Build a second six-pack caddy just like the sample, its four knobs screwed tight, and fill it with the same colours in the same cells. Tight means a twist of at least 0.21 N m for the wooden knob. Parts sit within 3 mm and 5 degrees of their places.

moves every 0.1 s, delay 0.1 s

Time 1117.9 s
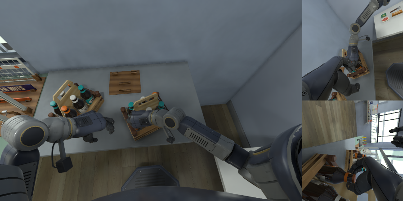C560 R482666323473573563408500461028t514523625i523567626m506564625r490543556l478542551e581623259 L455630290500600500421500439042t515482624i524425625m506425625r490459566l479460560e414618214 E494560

R501499499t501495500r500498507l500499504
Rt501500500m500503500l500499503
Rt500502500r500500504
Rt500502500r500500502l500500502
Rr500500502l501500502
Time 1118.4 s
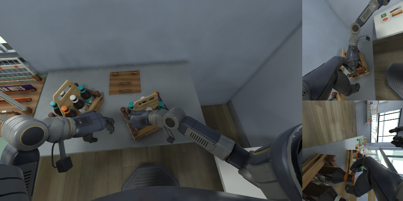C560 R482666323473573563408500461044t515517624i523577625m506576625r490541564l478540557e581623259 L455630290500600500421500439042t515482624i524425625m506425625r490459566l479460560e414618215 E494560

hold
Rr500500502l500500502
R500498499l500500502
R501490498
R503482496
R505478496
R506477496
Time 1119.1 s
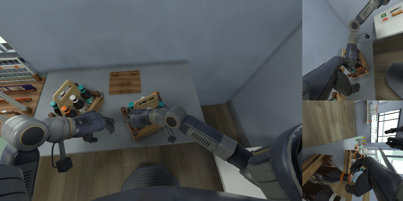C560 R483660322473573563408500461044t515517624i523577625m506576625r490541566l478539559e582623259 L455630290500600500421500439042t515482624i524425625m506425625r490459566l479460560e414618215 E494560

R509477496e506497497
R512479495
R517481494
R522482494
R526483495e524485495
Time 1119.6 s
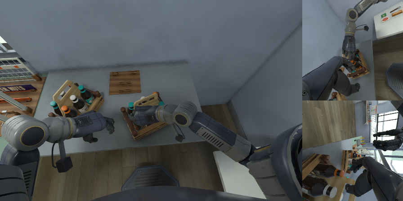C560 R491648320474573563408500461044t515517624i523577625m506576625r490541566l478539559e591618258 L455630290500600500421500439042t515482624i524425625m506425625r490459566l479460560e414618215 E494560

R529485496
R531489499
R533493502
R534496505e524477491
R534498507
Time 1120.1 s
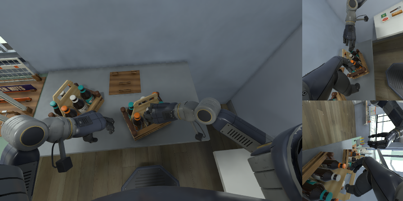C560 R508643320473573563408500461044t515517624i523577625m506576625r490541566l478539559e605606254 L455630290500600500421500439042t515482624i524425625m506425625r490459566l479460560e414618215 E494560

R534500508
R533500508
R531500507
R530500507
R528500506
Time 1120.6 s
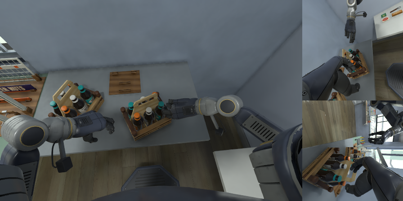C560 R524643324473573563408500461044t515517624i523577625m506576625r490541566l478539559e612598249 L455630290500600500421500439042t515482624i524425625m506425625r490459566l479460560e414618215 E494560

R526500505
R525500505
R524500505
R523501504
R521500504
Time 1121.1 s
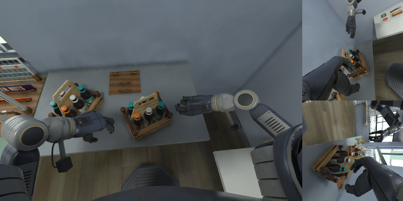C560 R538643328473573563408500461044t515517624i523577625m506576625r490541566l478539559e613595243 L455630290500600500421500439042t515482624i524425625m506425625r490459566l479460560e414618215 E494560

R512500502
R504500500
hold
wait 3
Rt500492500i500508500m500508500 Lt500509500i500491500m500491500
Rt500483500i500516500m500517500 Lt500517500i500483500m500483500
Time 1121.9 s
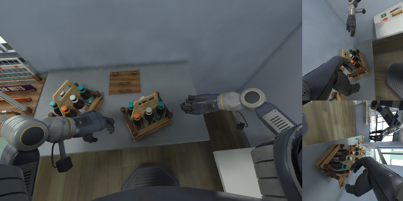C560 R543643329473573563408500461044t515517624i523577625m506576625r490541566l478539559e613595242 L455630290500600500421500439042t515482624i524425625m506425625r490459566l479460560e414618215 E494560

Rt500476500i500523500m500524500 Lt500524500i500476500m500476500
Rt500478498i500518499m500522499 Lt500521499i500478499m500477500
Ri500510499m500514499 Lt500514498
Ri500506499
Rm500502500
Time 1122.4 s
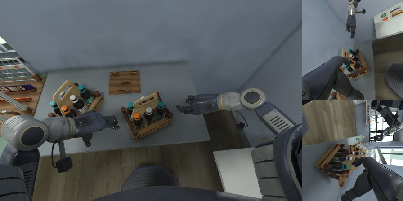C560 R543643329473573563408500461096t515489623i524603625m506605625r490541566l478539559e613595242 L455630290500600500421500439096t515510623i524395624m506394625r490459566l479460560e414618215 E494560

hold
hold
hold
hold
hold
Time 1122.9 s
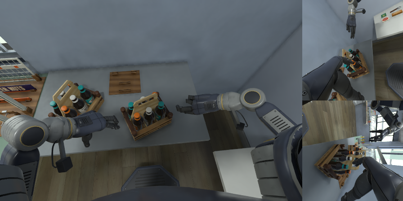C560 R543643329473573563408500461096t515488623i524606624m506607625r490541566l478539559e613595242 L455630290500600500421500439096t515512623i524394624m506394625r490459566l479460560e414618215 E494560

hold
hold
hold
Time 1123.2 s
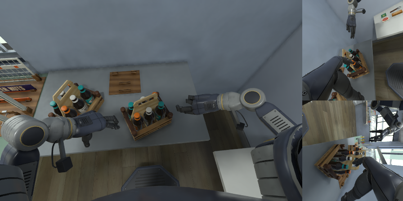C560 R543643329473573563408500461096t515488623i524606624m506607625r490541566l478539559e613595242 L455630290500600500421500439096t515512623i524394624m506394625r490459566l479460560e414618215 E494560

hold
hold
hold
hold
hold
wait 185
done
